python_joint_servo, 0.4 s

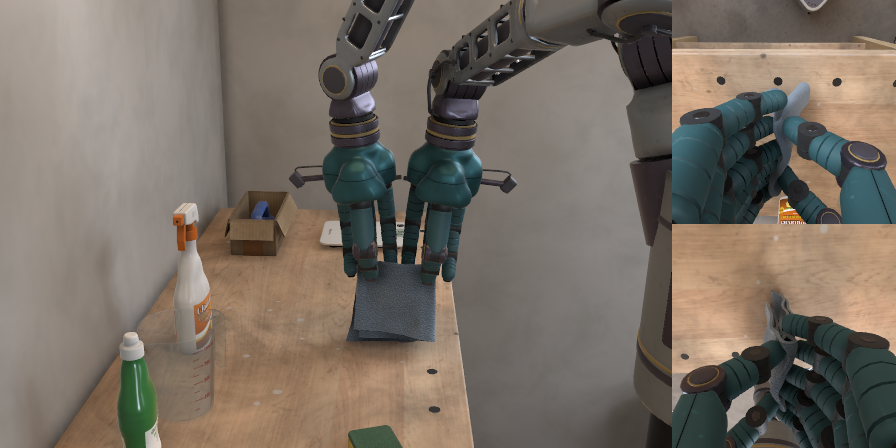R joints -12 45 -66 122 41 35 59, 402 -513 152, -12 4 -99, -70 -71 5, 5, tips 0 -12 229, 37 10 232, 0 21 235, -37 11 232. L joints -25 81 49 101 -82 62 -18, 334 -432 153, 4 -11 -99, 71 70 -5, 6, tips 0 13 230, 37 -8 232, 0 -21 236, -37 -12 233. Torso joints 279. Camera 1314 473 699, -61 -72 -33, -76 65 0
right.servo_j([-0.213, 0.780, -1.146, 2.122, 0.724, 0.612, 1.036])
right.gripper.move(0.005)
right.move_thumb(0.000, -0.012, 0.229)
right.move_index(0.037, 0.010, 0.232)
right.move_middle(0.000, 0.021, 0.235)
right.move_ring(-0.037, 0.011, 0.232)
left.servo_j([-0.436, 1.410, 0.863, 1.755, -1.426, 1.079, -0.310])
left.gripper.move(0.006)
left.move_thumb(0.000, 0.013, 0.230)
left.move_index(0.037, -0.008, 0.232)
left.move_middle(0.000, -0.021, 0.236)
left.move_ring(-0.037, -0.012, 0.233)
torso.move(0.279)

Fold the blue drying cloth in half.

right.servo_j([0.035, 0.711, -1.022, 2.121, 0.781, 0.551, 0.829])
right.gripper.move(0.000)
right.move_thumb(0.000, -0.003, 0.225)
right.move_index(0.037, 0.009, 0.231)
right.move_middle(0.000, 0.010, 0.231)
right.move_ring(-0.037, 0.009, 0.231)
left.servo_j([-0.593, 1.498, 0.830, 1.644, -1.442, 1.120, -0.242])
left.gripper.move(0.000)
left.move_thumb(0.000, 0.002, 0.226)
left.move_middle(0.000, -0.008, 0.231)
left.move_ring(-0.037, -0.008, 0.231)
